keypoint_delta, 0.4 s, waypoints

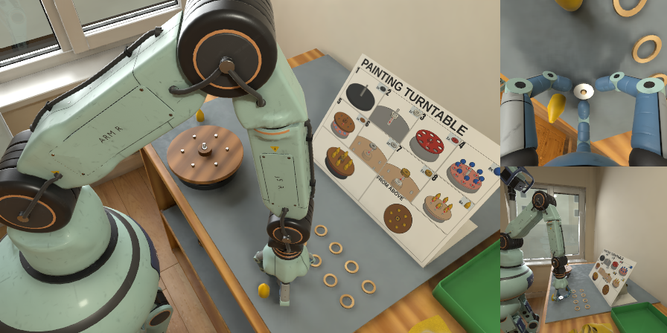R 63 829 380, 0 100 0, 84 0 -54, 36, tips 0 -26 132, 23 13 132, -23 13 133. Base. Camera 844, -1 76 65, 100 1 0

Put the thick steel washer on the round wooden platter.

R500500500508500494492500504t500504500i496498500m504497500
